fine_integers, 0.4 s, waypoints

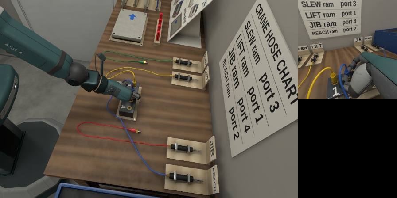R 662 -2 50, 52 48 -70, 69 -73 1, 3, tips 20 33 106, 19 58 107, 7 45 63. Camera 614 -436 653, 15 55 -83, 99 -9 11
66236,-160,5014,-24784,-9912,-10448,306,1980,3341,10625,1885,5790,10730,671,4505,6277

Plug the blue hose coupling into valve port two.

66119,-80,5449,-24792,-9857,-10318,0,1894,4239,10238,2029,4861,10312,671,4527,6338
